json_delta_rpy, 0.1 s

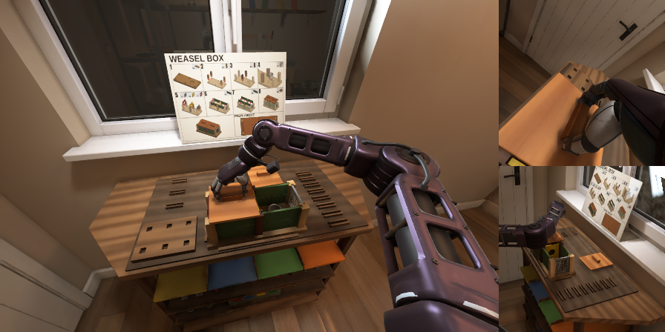R 485 -45 155, -1 1 -100, 2 100 1, 55, tips 13 6 104, 20 73 105, 6 73 105, -9 36 47, -18 35 43. Base. Head -12 36. Camera 137 -21 509, 79 -17 -59, -21 -98 0

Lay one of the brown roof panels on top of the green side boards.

{"arm": {"position": {"x": 0.4, "y": 0.1, "z": -1.3}, "grip": 0.50}}
